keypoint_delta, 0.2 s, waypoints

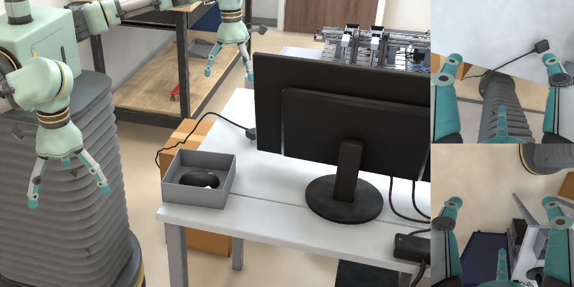R -314 634 866, 0 100 1, 68 -1 74, 142, tips 0 -82 147, 71 41 147, -71 41 147. L 51 631 1430, 7 99 -11, 54 -13 -83, 142, tips 0 82 147, 71 -41 147, -71 -41 146. Camera 1622, -1 53 85, 100 1 0

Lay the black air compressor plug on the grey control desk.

R500500500 L488484536506503509491497500t500499500i500500500m500500500
